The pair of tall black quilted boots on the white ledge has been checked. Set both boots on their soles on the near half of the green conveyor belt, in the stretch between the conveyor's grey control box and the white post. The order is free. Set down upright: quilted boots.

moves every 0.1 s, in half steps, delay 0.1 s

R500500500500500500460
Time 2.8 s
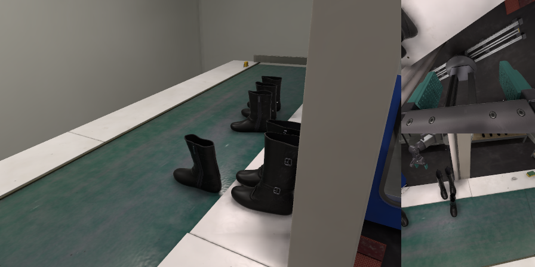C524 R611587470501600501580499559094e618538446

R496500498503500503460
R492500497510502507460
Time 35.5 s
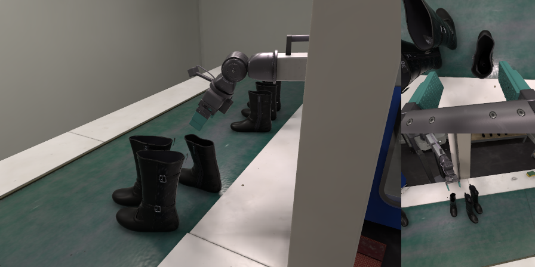C524 R496580454449584521538500592094e545539438

hold
hold
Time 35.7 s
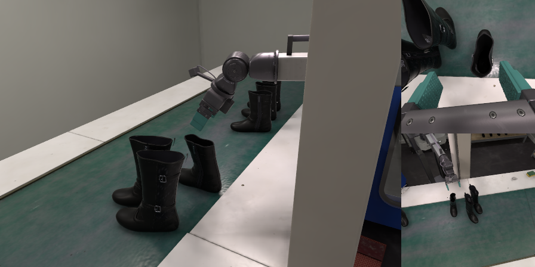C524 R496580454450584521538500592094e544539438

hold
hold
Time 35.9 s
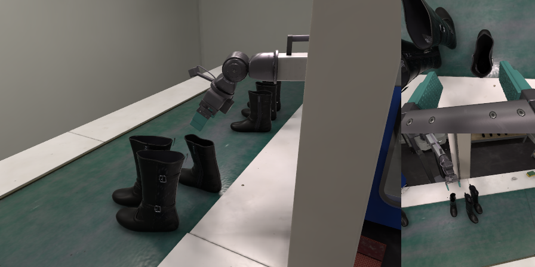C524 R496580454450584521538500593094e544539438

hold
hold
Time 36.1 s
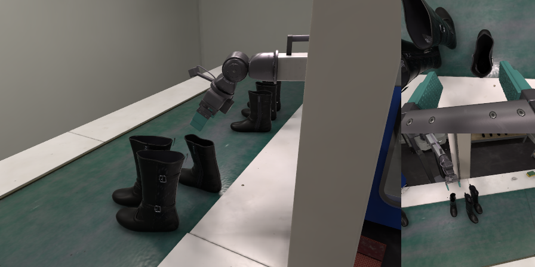C524 R496580454450584521538500593094e544539438

hold
hold
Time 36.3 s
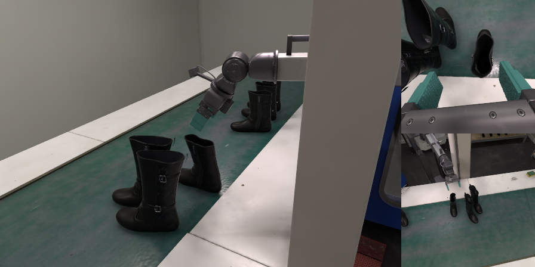C524 R496580454450584521538500593094e544539438

hold
hold
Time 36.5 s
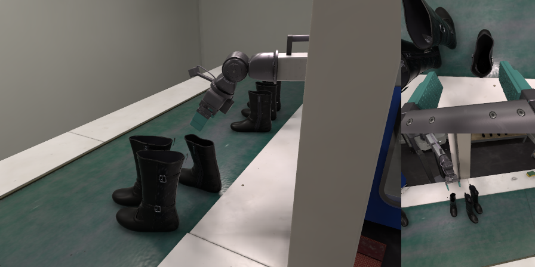C524 R496580454450584521538500593094e544539438

done
